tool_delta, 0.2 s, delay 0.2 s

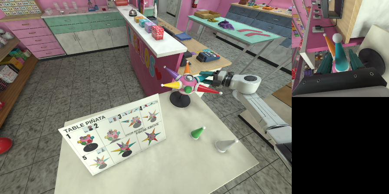R 374 428 506, -66 36 66, 37 92 -13, 52. Base. Head -20 52. Camera 1400, 0 79 62, 100 0 0

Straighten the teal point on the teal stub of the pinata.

R507497496500500500496 B500500500 E500499
